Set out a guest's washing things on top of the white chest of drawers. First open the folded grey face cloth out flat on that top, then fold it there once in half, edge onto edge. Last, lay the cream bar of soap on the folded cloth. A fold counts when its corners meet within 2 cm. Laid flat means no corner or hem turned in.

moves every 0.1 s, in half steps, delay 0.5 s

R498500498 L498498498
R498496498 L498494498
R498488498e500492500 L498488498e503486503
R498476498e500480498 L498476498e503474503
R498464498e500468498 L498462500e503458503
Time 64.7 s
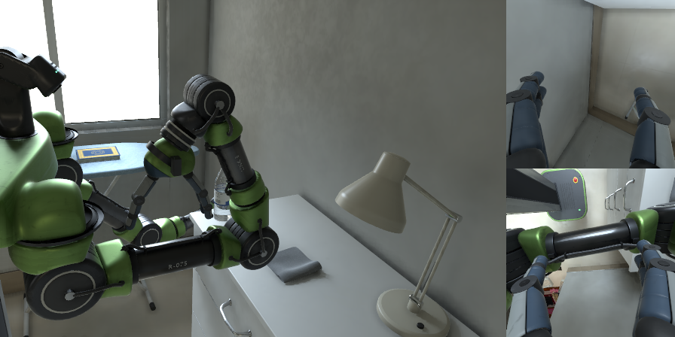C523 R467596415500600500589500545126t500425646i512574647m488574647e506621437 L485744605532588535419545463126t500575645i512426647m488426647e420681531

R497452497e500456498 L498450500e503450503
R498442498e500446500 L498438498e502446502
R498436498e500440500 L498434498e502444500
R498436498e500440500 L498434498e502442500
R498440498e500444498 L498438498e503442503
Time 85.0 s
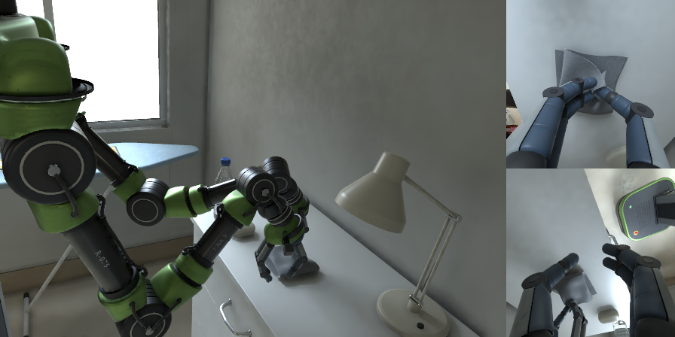C523 R525644441500600500401500486034t500474646i512525646m488525646e453646405 L537655490499600499589501546000t500516644i512500644m488502645e439627485

L498440489504500493500
L500410484507502489500
L500398482507502489500
L498392479507502487500
L499388477507500487500
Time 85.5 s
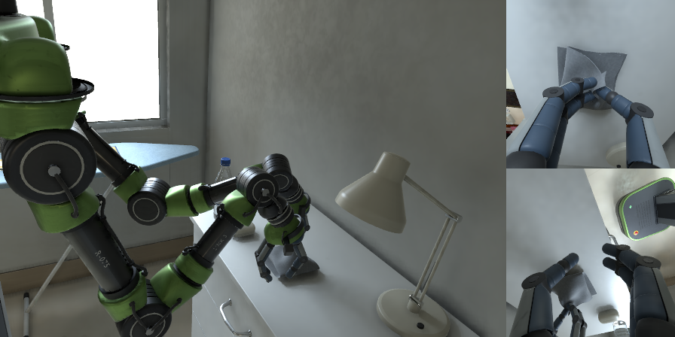C523 R525644441500600500401500486034t500474646i512525646m488525646e453646405 L537654490499600499589501546000t500516644i512500644m488502645e440626484

L501388478507500487500
L500388480507500487500
L501390486507500487500i500501500
L498398500507500487500
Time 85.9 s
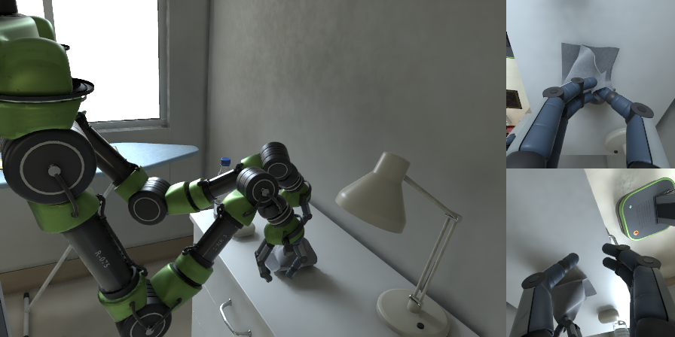C523 R525644441500600500401500486034t500474646i512525646m488525646e453646405 L537640487505600503589495545000t500516644i512500644m488502645e442624482

L499438533
L497484567500500498500
L496522591i500501500
L496542602497500503500
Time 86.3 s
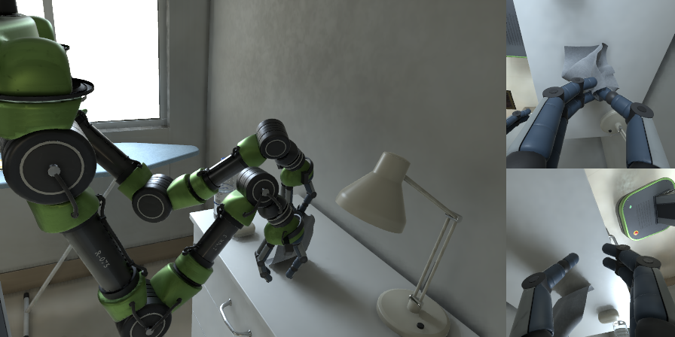C523 R525644441500600500401500486034t500474646i512525646m488525646e453646405 L538622484512599507588486545000t500516644i512500644m488502645e446619479

L497554598497498503500
L498562594497496505500
L497570585496494507500
L498576582496494507500
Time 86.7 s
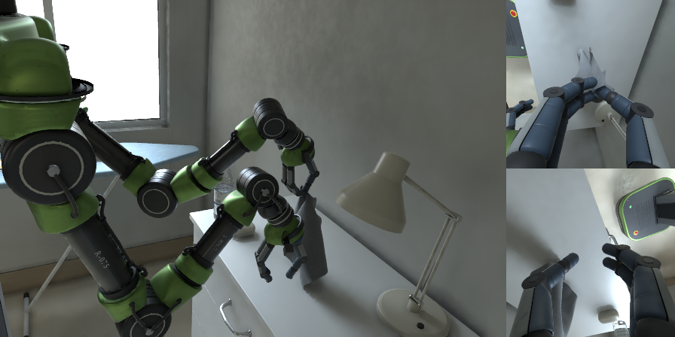C523 R525644440500600500401500486034t500474646i512525646m488525646e453646405 L538613490516598509588481544000t500516644i512501644m488502645e448618483

L501578578494494507500
L499580578494492507500
L498578571494492507500
L494576564496492507500
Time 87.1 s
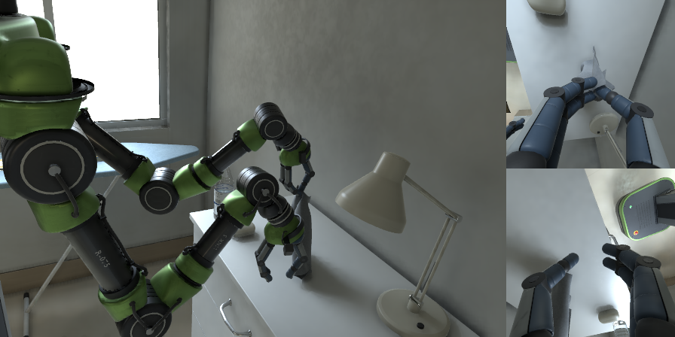C523 R525644441500600500401500486034t500474646i512525646m488525646e453646405 L538622506513599507588485546000t500516644i512501645m488502645e445621491

L492572554496492507500
L490570547496492507500
L488570544497492505500
L487570542497492505500t500496499
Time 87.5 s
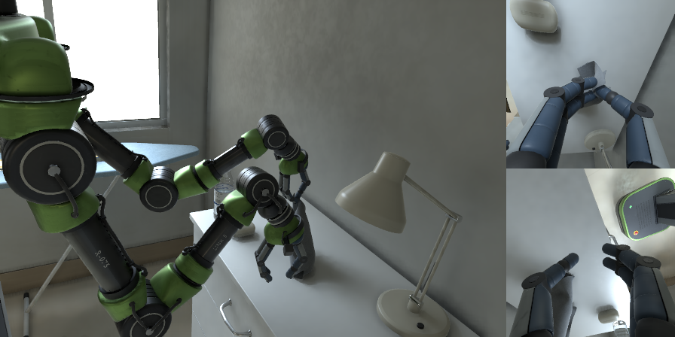C523 R525644441500600500401500486034t500474646i512525646m488525646e453646405 L539636519508600505586490550000t500516644i512501645m488502645e443622497

L487568538497492505500
L489558532497494505500i500502499
L491540521497496503500m500504498
hold
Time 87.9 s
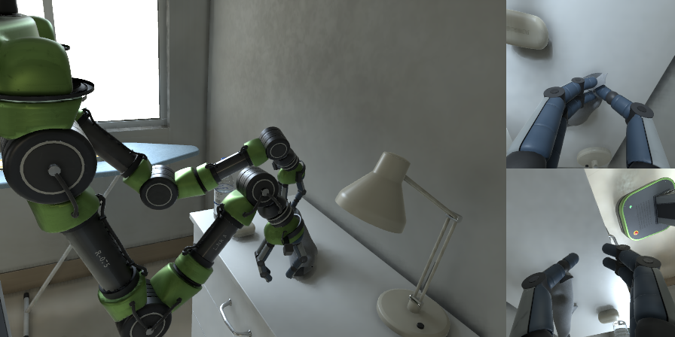C523 R525644441500600500401500486034t500474646i512525646m488525646e453646405 L538648528503600502584496554000t500516644i512501645m488502645e441623501

hold
hold
hold
R516500522500498500500
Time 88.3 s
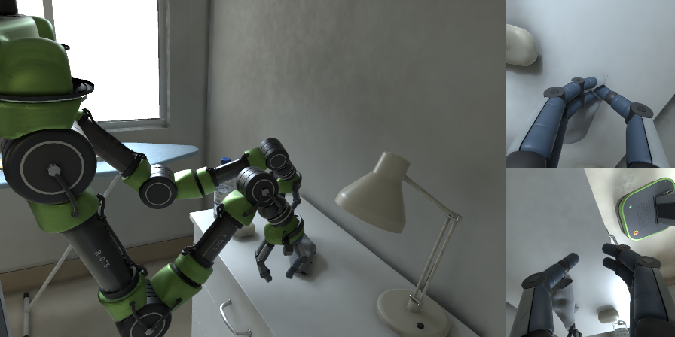C523 R525644441500600500401500486034t500474646i512525646m488525646e453646405 L536659534500600500582500557000t500516644i512501645m488502645e440624503

R535502545500494500500
R556504572500492500500
R568506589500490500500
R576508599500490500500
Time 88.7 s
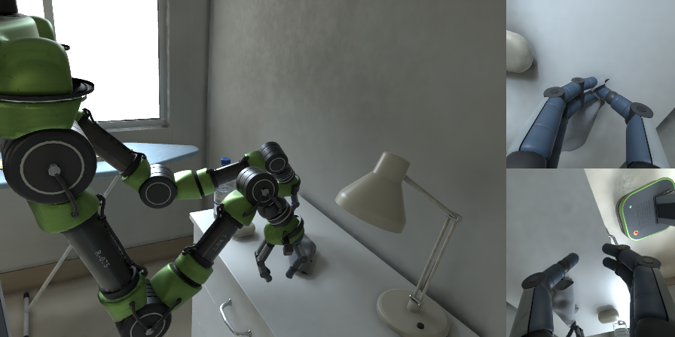C523 R525644441500600500401500486034t500474646i512525646m488525646e453646405 L536661535500600500582500558000t500516644i512501645m488502645e440624503

R580506602500490500500 L498498502
R580506602502490498500
R580506602502490498500
R578506601502490498500
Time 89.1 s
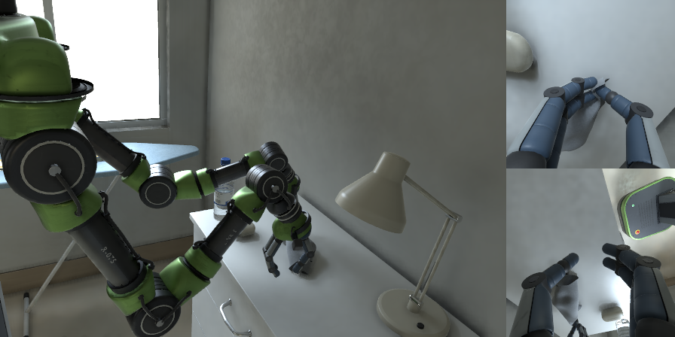C523 R533645450499600500402499483034t500474646i512525646m488525646e459643410 L536661535500600500582500558000t500516644i512501645m488502645e440624503

R575506597502490498500
R563504584
R549502564500494498500
R528500539
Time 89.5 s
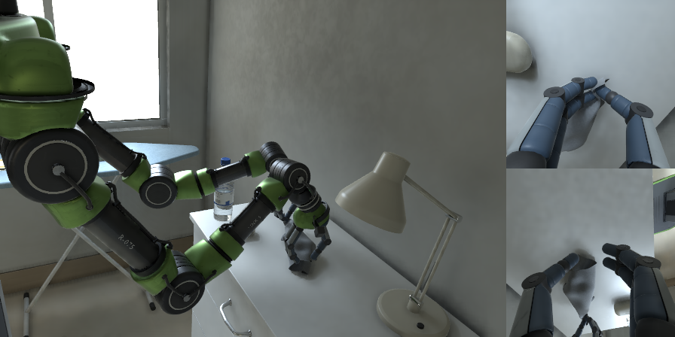C523 R547647467499600499403499477034t500474646i512525646m488525646e470635420 L536661535500600500582500558000t500516644i512501645m488502645e440624503

hold
hold
R500498500
hold
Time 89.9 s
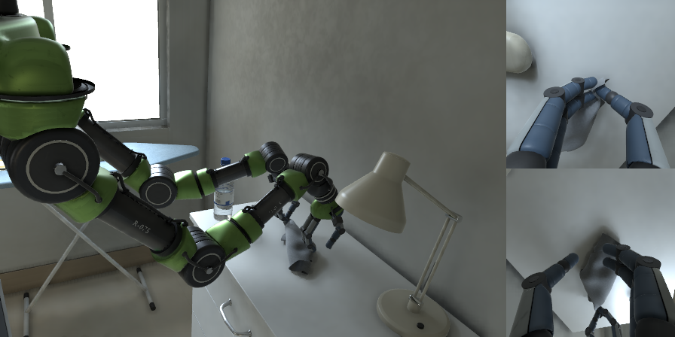C523 R559648482499600499404499473034t500474646i512525646m488525646e478625429 L536661535500600500582500558000t500516644i512501645m488502645e440624503

hold
R485498511502496498500 L488482510500498500500
R473498521500494500500 L477466520500494500500
R462498531500490500500 L467454528500492500500
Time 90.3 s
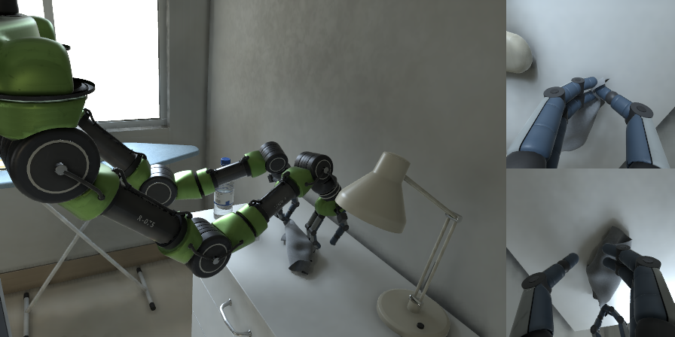C523 R560648484499600499404499472034t500474646i512525646m488525646e479623430 L536661535500600500582500558000t500516644i512501645m488502645e440624503

R460498532500490500500 L462450531500492500500
R460498534500490500500 L460452532500492502500
R460498534500490500500 L458456534500492502500
R460498534500490500500 L456462533500490502500
R460498534500490500500 L455466535500490500500
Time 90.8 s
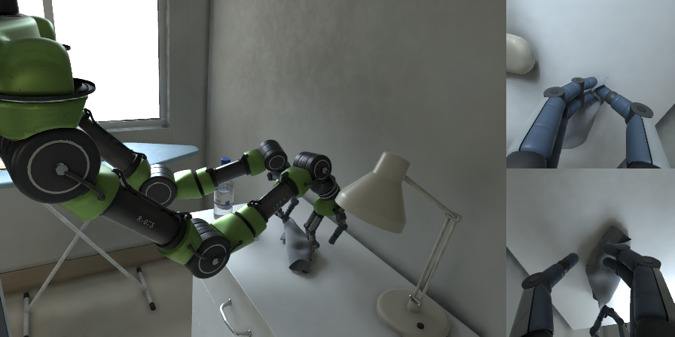C523 R558648486500600500405500470034t500474646i512525646m488525646e478623431 L534658537500600500581500559000t500516644i512501645m488502645e439625504

R460498534500490500500 L453470537502490500500
R460498534500490500500 L453472537502490500500
R460498532502490500500 L453474535500490500500
R465498527502492500500 L459478530500490500500
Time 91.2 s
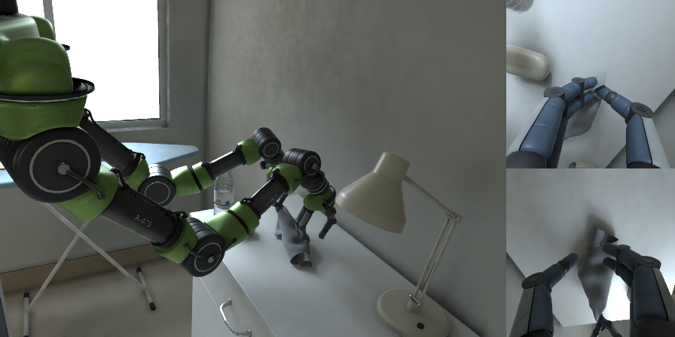C523 R552648492500600500407499464034t500474646i512525646m488525646e475624433 L528650543499600500578501563000t500516644i512501645m488502645e437626507

R475498519500494500500 L471484520
hold
hold
hold
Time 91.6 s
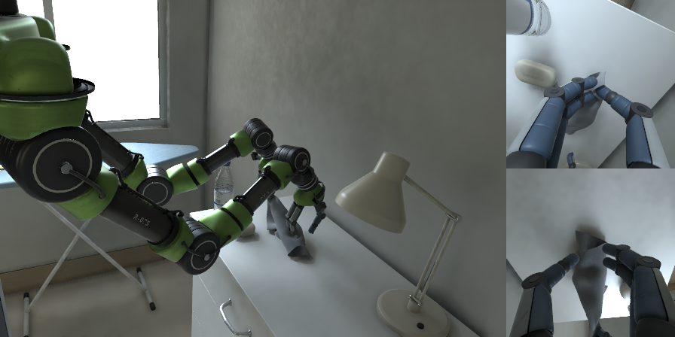C523 R546648498500600499409499459034t500474646i512525646m488525646e472625435 L520645549500600500574500567000t500516644i512501645m488502645e434627509

hold
hold
hold
hold
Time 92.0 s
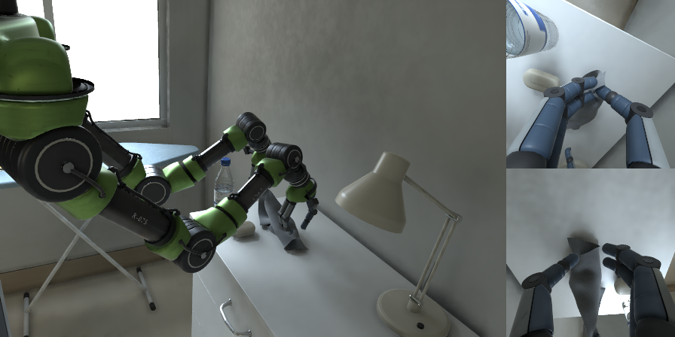C523 R542648501500600499410499456034t500474646i512525646m488525646e471625436 L516643552500600500571500570000t500516644i512501645m488502645e433628511

hold
R494516517 L500506498
R491532539500498500500 L500514498
R489548559500498502500 L502520498
R488552565 L502520500
R490558555
R491556541500498500500
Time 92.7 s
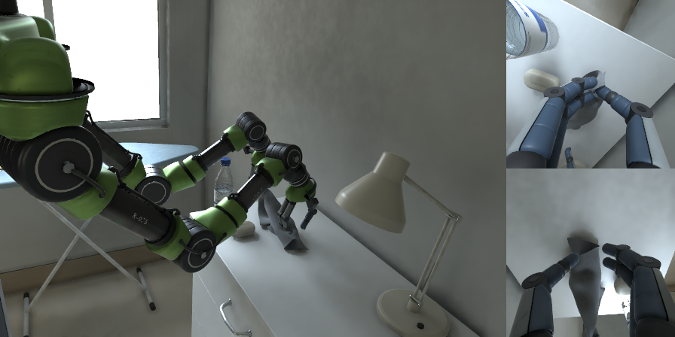C523 R542648502500600500410499456034t500474646i512525646m488525646e471625436 L516643552499600500571500570000t500516644i512501645m488502645e433628511

R493548521 L498500498
R496534507
R498526500
R498520498
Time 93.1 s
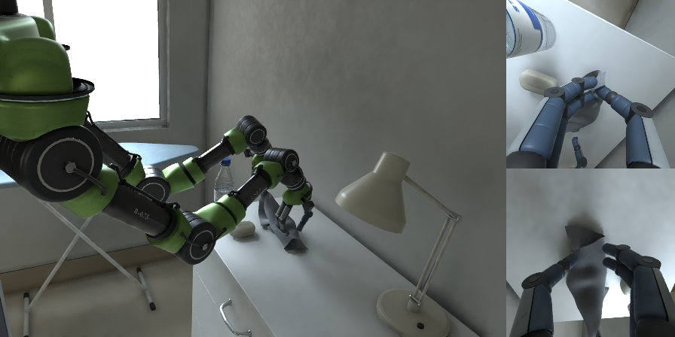C523 R540657512498600499411498455034t500474646i512525646m488525646e470622441 L517647553499600500571500570000t500516644i512501645m488502645e433629510

R498514498
hold
hold
hold
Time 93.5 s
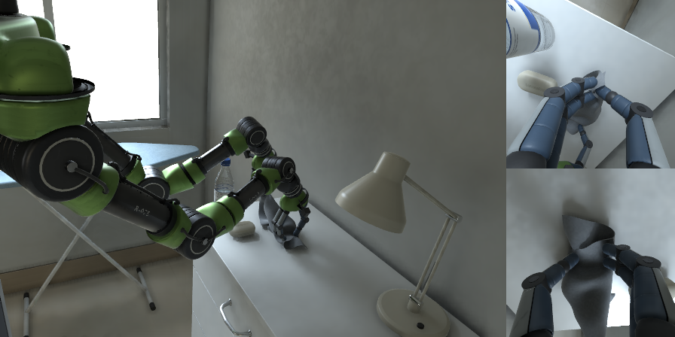C523 R540664515498600499411498454034t500474646i512525646m488525646e470621442 L517647553499600500571500570000t500516644i512501645m488502645e432629510

hold
hold
R497502497t500505500i500495500m500495500
R495504495
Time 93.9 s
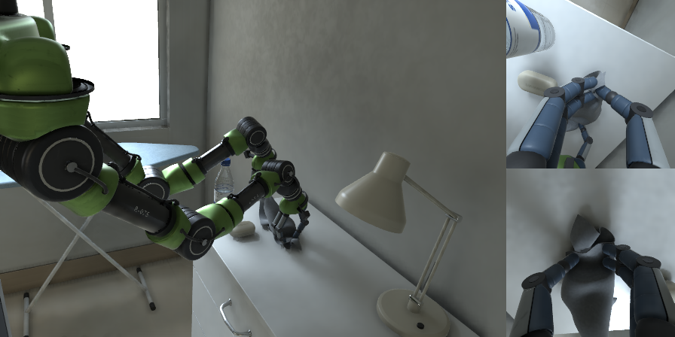C523 R540665515499600499411498454034t500474645i512525646m488525646e470622442 L517647553499600500571500570000t500516644i512501645m488502645e432629510

R493506494t500505500m500495500
R491506494t500505500i500495500m500495500
R491506494t500505500i500495500m500495500
R491506494i500495500m500495500
R491506494t500504500i500495500m500495500
R491506494t500504500i500495500m500495500
R491506494t500505500i500495500m500495500
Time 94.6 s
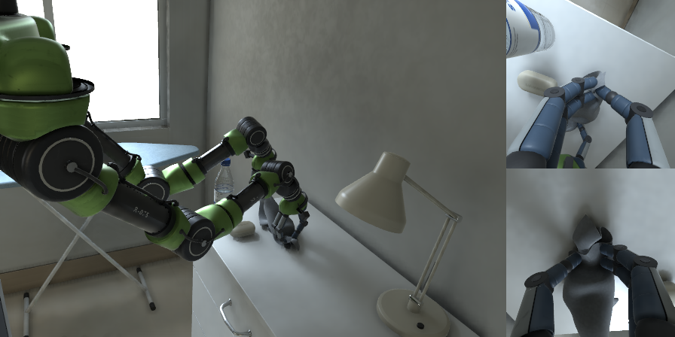C523 R540666515499600499411499454024t500479645i512521646m488520647e469622441 L517647553499600500571500570000t500516644i512501645m488502645e432629510

R491508494t500499500i500495500m500495500
R490508492500500502500t500499500i500494500m500494500
R490508492i500494500m500494500
R492508492i500494500m500494500
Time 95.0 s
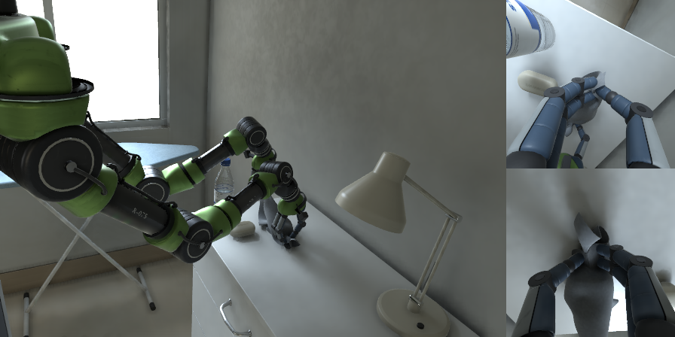C523 R539666515499600499411499454015t500483645i512516647m488515647e468623441 L517647553499600500571500570000t500516644i512501645m488502645e432629510

R491508494t500501500i500494500m500494500
R493508494i500494499m500493499
R493508494i500493499m500493499
Rt500504499i500497499m500497499
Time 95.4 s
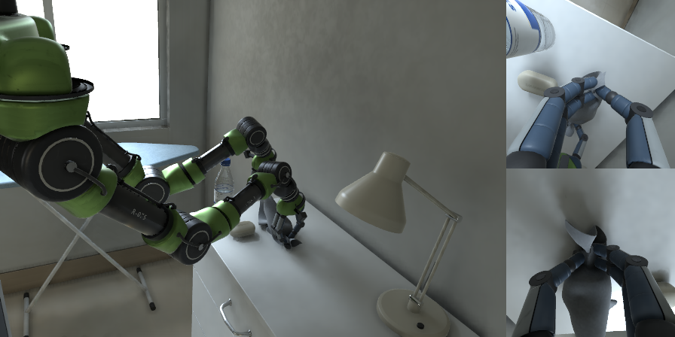C523 R538666514499600500411499454012t500482646i512511647m488511647e468624440 L517647553499600500571500570000t500516644i512501645m488502645e432629510

Rt500508498i500495498m500495498
Rt500511496i500493496m500493496
R499506496i500494497
Rt500509497
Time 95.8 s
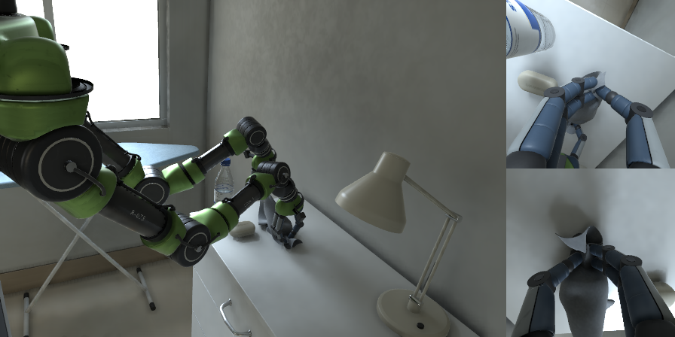C523 R537666514499600500411499454009t500479646i512506647m488506648e467625440 L517647553499600500571500570000t500516644i512501645m488502645e433629510

hold
hold
hold
hold
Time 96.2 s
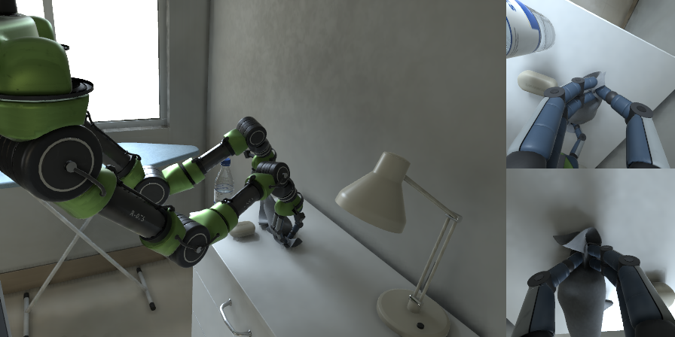C523 R536666513499600499411499454003t500482645i512502646m488504646e467625439 L517647553499600500571500570000t500516644i512501645m488502645e433629510

R500484498 L500488498
R503464497500500498500 L503476497
R508448493 L508468493500502500500
R512440490503502497500 L511468488
R525436481 L521472480500504500500
R535432473500504498500 L530474474500506500500
R545430465500506500500 L538476469500508500500
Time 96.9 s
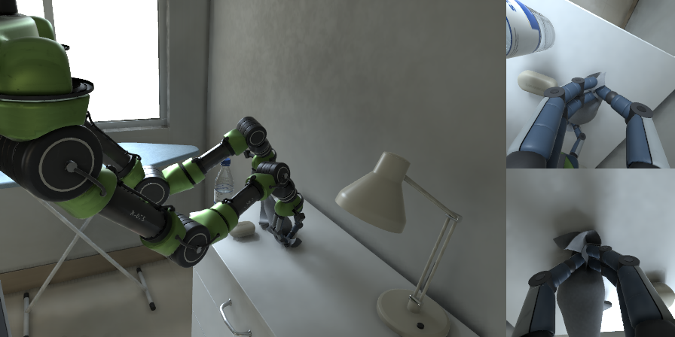C523 R536665513498600499411498454001t500484645i512502645m488503646e467625440 L517646553499600500571500570000t500516644i512501645m488502645e433628510

R551428462500508500500 L540478468500508500500
R552428460500508502500 L540478466500510500500
R551430462500506500500 L538480467500510500500
R547434463500506500500 L535482471
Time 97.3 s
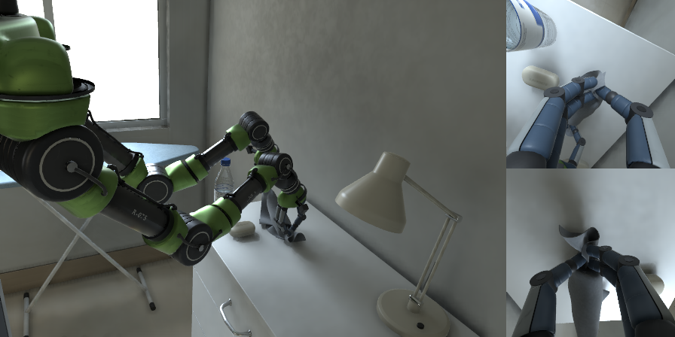C523 R539656512500600500411500455000t500486644i512502646m488502645e470623440 L519641551499600500573500569000t500516644i512501645m488502645e436625510

R542442468 L528484475500506498500
R528460477500504500500 L518488484
hold
hold
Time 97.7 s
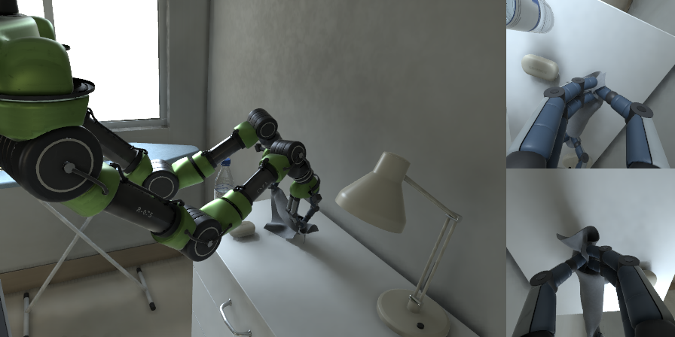C523 R548644506500600500409500459000t500486644i512502646m488502645e476618440 L526638546499600500576501565000t500516644i512501645m488502645e441621509

hold
hold
hold
hold
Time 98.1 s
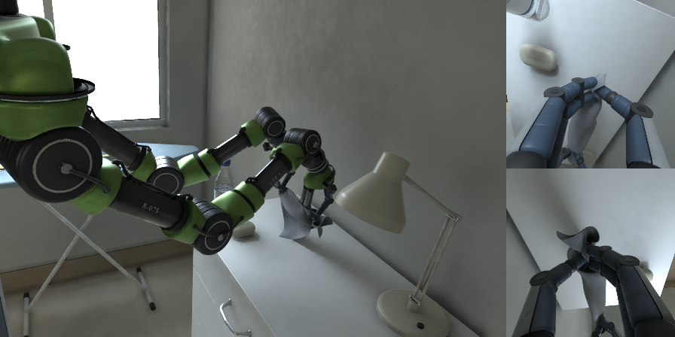C523 R555636501500600500408500461000t500486644i512502646m488502645e480615440 L531636542499600500578500562000t500516644i512501645m488502645e444619508

hold
R495522495 L497514497
R490548492 L497530495
R481566485 L495542495
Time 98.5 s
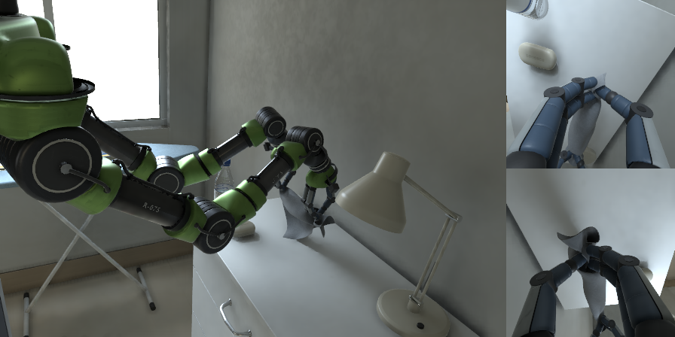C523 R555635501500600500408500461000t500486644i512502646m488502645e480615440 L531636542500600500578500562000t500516644i512501645m488502645e444619508

R473568482 L495546493500502500500
R464560478500498500500 L493544492
R456552476 L492544490
R450544475500496500500 L488542491
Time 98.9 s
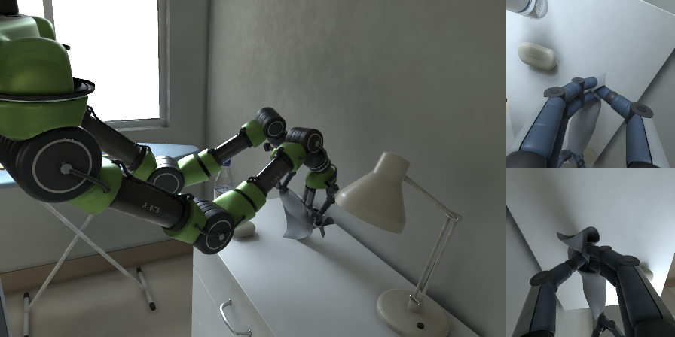C523 R554639500500600500408500461000t500486644i512502646m488502645e479616439 L531638542500600500578500562000t500516644i512501645m488502645e443620508

R448542476500496500500 L486540491
R450540477500496500500 L486540491
R454538477500496500500 L486536489500502500500
R458538478 L486536489
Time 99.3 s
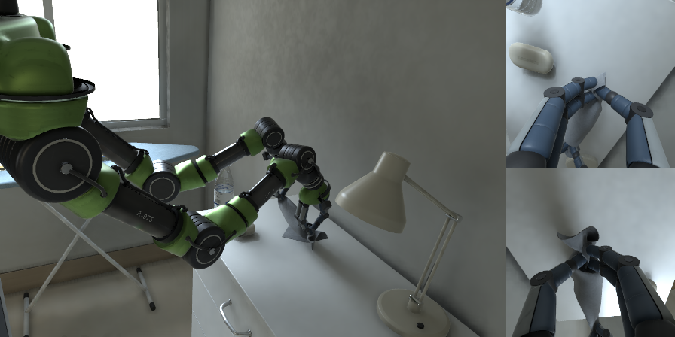C523 R549649497500600500408500461000t500486644i512502646m488502645e474624435 L530645541499600500579500562000t500516644i512501645m488502645e440623506

R459538481500496500500 L486534489
R459538481 L488532491
R461534483 L488528491
R472524486500498500500 L491518494
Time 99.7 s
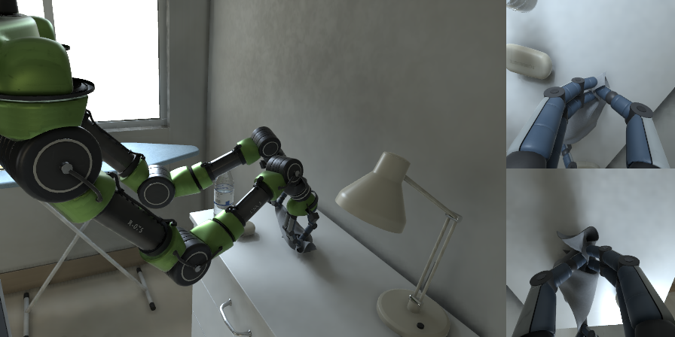C523 R541656494500600500409500459000t500486644i512502646m488502645e467631430 L528652540499600500579500562000t500516644i512501645m488502645e437626505

hold
hold
hold
hold
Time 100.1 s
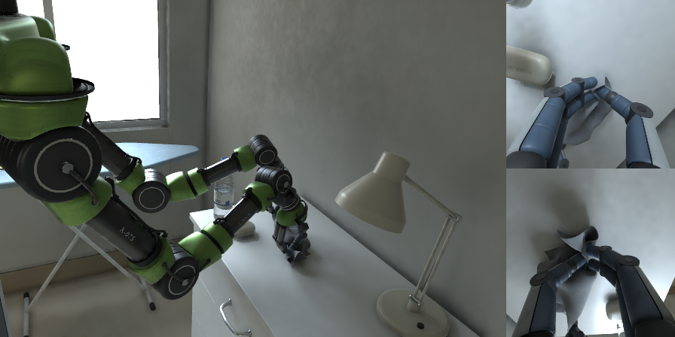C523 R535663491500600500410500457000t500486644i512502645m488502645e461637425 L527658538499600500579501561000t500516644i512501645m488502645e434629504

hold
R500500500t500503499i500499499m500499499
R504500501t500497500i500509501m500509501
R505500503t500490501i500520501m500520501
R507498504t500487501i500522501m500522501
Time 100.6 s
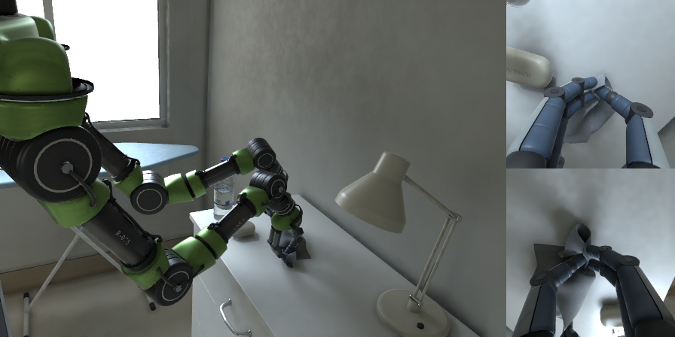C523 R533664490500600500410500457000t500486644i512502645m488502645e460638424 L526659538499600500579501561000t500516644i512501645m488502645e433630504

R507498504t500490501i500517500
R507498504i500509500m500509500
R505498503i500503500
R505498503
R506498501
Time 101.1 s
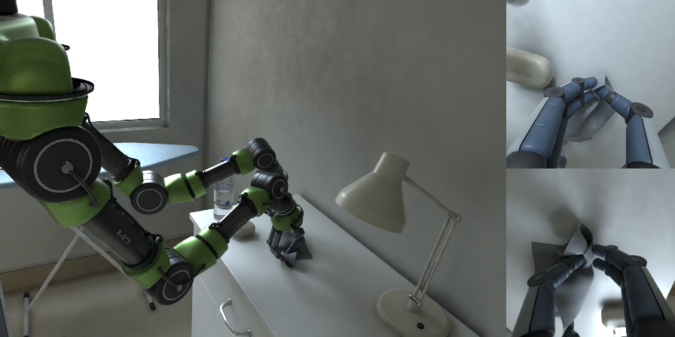C523 R534664491500600500410500457023t500478645i512518646m488517646e461637424 L526659538499600500579501561000t500516644i512501645m488502645e433630504

R508498502
R506498501 L498500498
R505494503
R502472502
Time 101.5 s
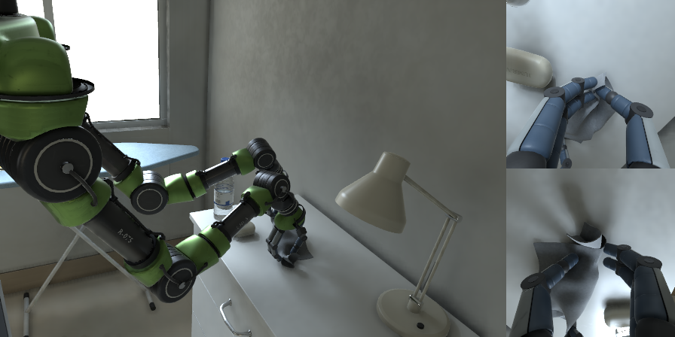C523 R535664491500600500410500457036t500473645i512526646m488526646e462636425 L526659538499600500579501561000t500516644i512501645m488502645e433630504

R502448502
R509432506
R520432513500502500500
R534444522500504500500
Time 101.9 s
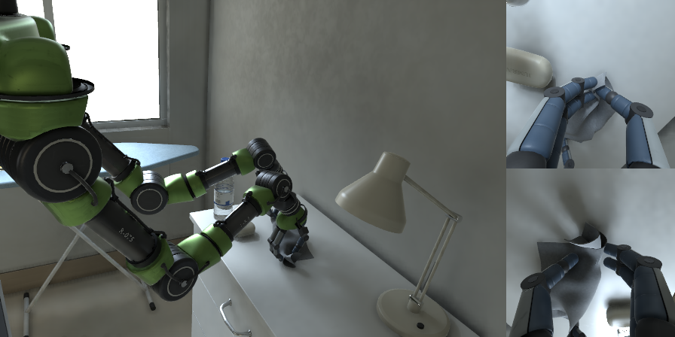C523 R537664492500600500410500457036t500473645i512526646m488526646e463636426 L526659538499600500579501561000t500516644i512501645m488502645e433630504

R539462527 L498498500
R530478521
R516488512500502500500
hold
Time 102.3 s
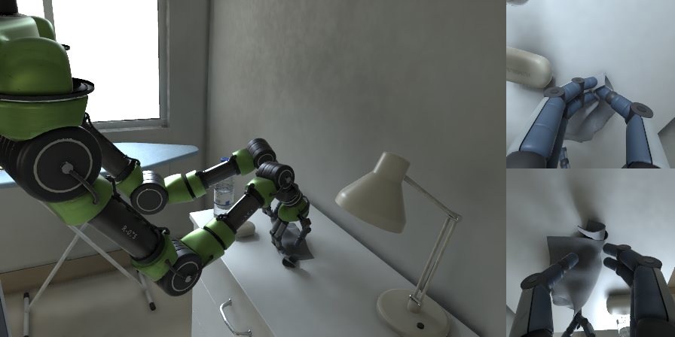C523 R538655493500600500410500457036t500473645i512526646m488526646e466633429 L526659538499600500579501561000t500516644i512501645m488502645e433630504

hold
hold
hold
R502524500500504500500t500501500m500499500
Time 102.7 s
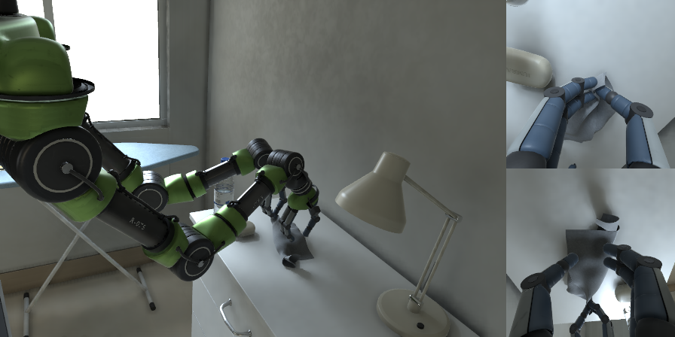C523 R544650497500600500409500458036t500473645i512526646m488526646e471627433 L526659538499600500579501561000t500516644i512501645m488502645e433630504

R504548501500508500500
R506568501500510502500
R506568501500510502500
R504556501
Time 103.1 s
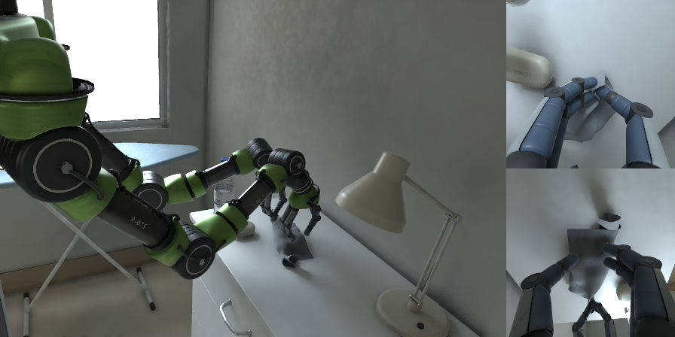C523 R544650497500600500409500459036t500473645i512526646m488526646e471627433 L526659538499600500579501561000t500516644i512501645m488502645e433630504

R502542500500504500500
R500530500
R498522498
R498514498
